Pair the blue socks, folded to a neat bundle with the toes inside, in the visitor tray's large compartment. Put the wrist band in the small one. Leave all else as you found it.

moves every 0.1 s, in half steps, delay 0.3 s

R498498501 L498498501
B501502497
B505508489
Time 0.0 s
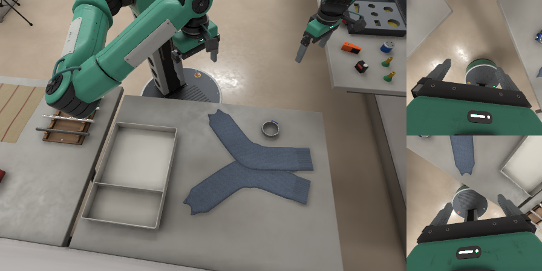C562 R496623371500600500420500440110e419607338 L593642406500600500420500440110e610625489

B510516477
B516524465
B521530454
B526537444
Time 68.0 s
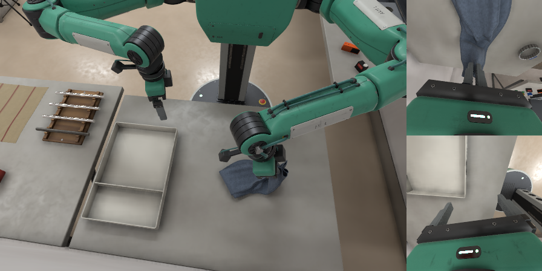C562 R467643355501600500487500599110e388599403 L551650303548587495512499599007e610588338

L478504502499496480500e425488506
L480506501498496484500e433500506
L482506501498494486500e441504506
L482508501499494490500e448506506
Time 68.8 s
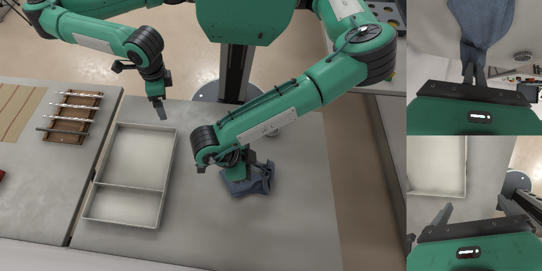C562 R467643356501600500487500599110e388599403 L541653303570571498505499600007e582581340

L487514504500498492500
L488512501500498492500
L488512501500500494500
L490512503500500494500
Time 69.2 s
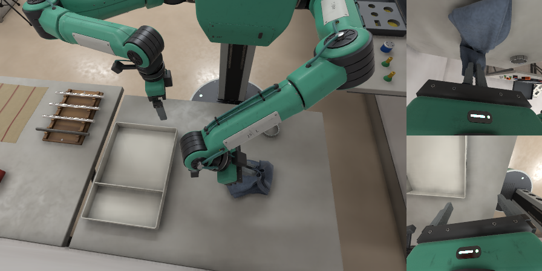C562 R467644356501600500486500599110e388599403 L537656303575566500501499600007e575585340

L490512503498500494500
L492510502498500494500
L497506503
L501500502499500498500
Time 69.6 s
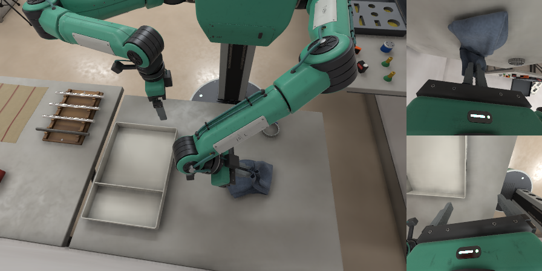C562 R467644356501600500487500599110e388599403 L534659303578562500500499600007e569589341

L502498501
hold
hold
hold
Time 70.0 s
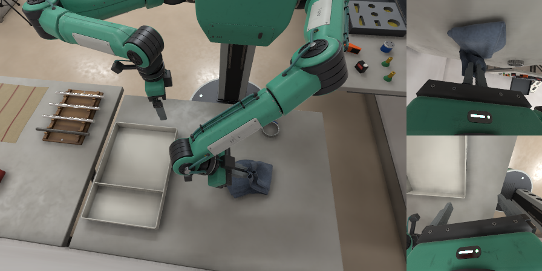C562 R467644356501600500486500599110e388599403 L532660303580560500500499600007e566592342

hold
L505498503
hold
L504498501
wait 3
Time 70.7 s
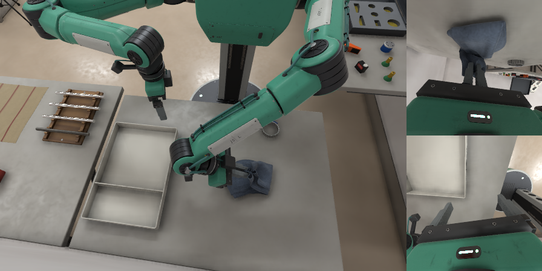C562 R467644356501600500486500599110e388599403 L533660303580560500500499600007e566591342

L494504502
L487510499501500502500
L483512498501500504500
L482512497499500504500
L483510498500500506500
L487508499500500506518
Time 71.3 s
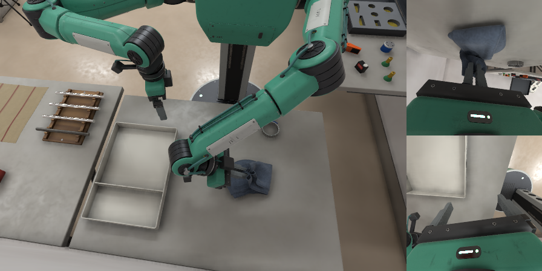C562 R467644356501600500487500599110e388599403 L532661303580560500500499600007e564593342

L492504500499500504500
L494502502499500504530
L490500503500500506500
L488500503500500506510e487502504
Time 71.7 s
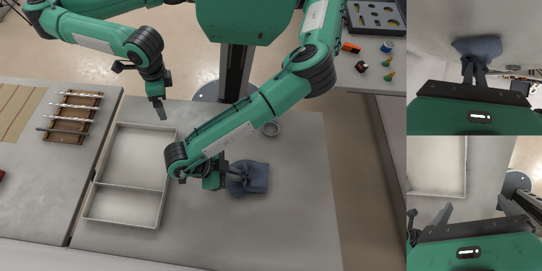C562 R467644356501600500487500599110e388599403 L527664302578563500500499600016e562595343

L482498503500500506500e481502507
L476494504500500508500
L470492504499500513500
L468490505500500515500
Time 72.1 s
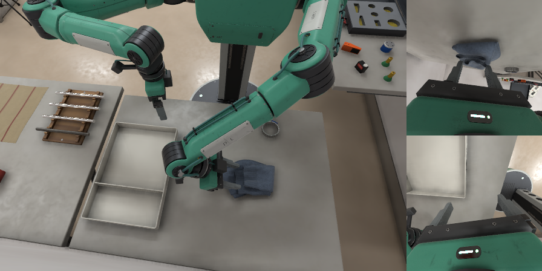C562 R467644356501600500486500599110e388599403 L525665302575566500500499600055e561596343

L468484505500500516500
L472478506501500518500
L482468503500500521500
L492460502498500523500
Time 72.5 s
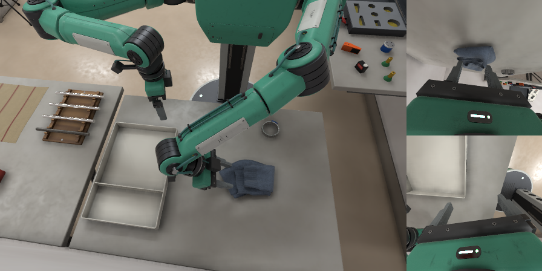C562 R467644356501600500487500599110e388599403 L519663302570571500500499600055e559595344

L502456501499500525500e549460489
L509460502501500527500e553462488
L509474502501500518500
hold
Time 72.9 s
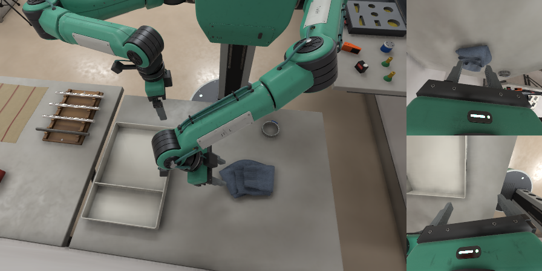C562 R467644356501600500486500599110e388599403 L514658303559581500500500600055e563590343

hold
hold
L513490503503494503500
L526482503506490507504
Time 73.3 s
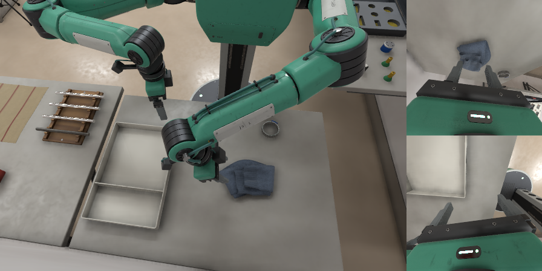C562 R467644356501600500486500599110e388599403 L515652303548588500501499600055e572584341

L535478501507490511500
L536480503508490512500
L540480501508488512500
L542480503508488512500
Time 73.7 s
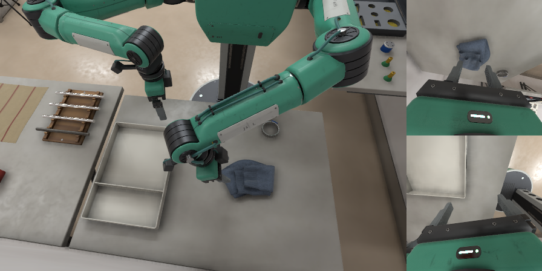C562 R467644356501600500487500599110e388599403 L516651303547588503498498600055e575583341

L548480501510486512500
L552480500510486512500e557496497
L556482499510486514503e562496500
L558482501510486514500
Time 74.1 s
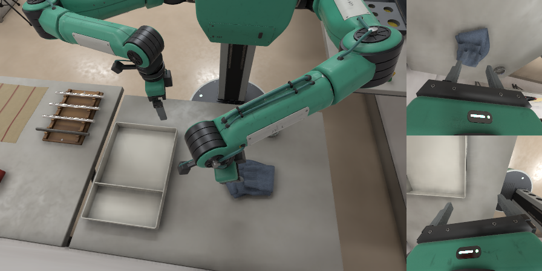C562 R467644356501600500486500599110e388599403 L525647303537592512489491599059e587582339

L562484500511484516497
R504498499500500500497 L564486499511484516500
R512498490 L568490498511484516500
R521496480499502498497 L570490497511484516500e571508509
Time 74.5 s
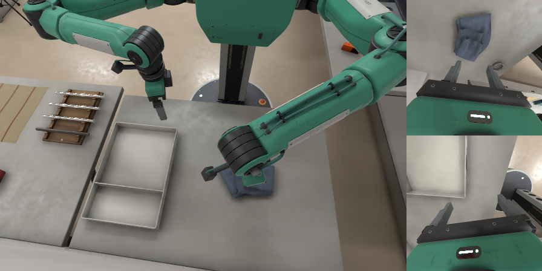C562 R467644356501600500486500599110e388599403 L536643302527594522481483597062e601581338

R529496471499502496500 L572490497511484516500
R533496468500502494495 L572492497511484516500
R534498466500502494500 L570496497513482517505
R537500463498502494495e525498464 L572498497513482517503
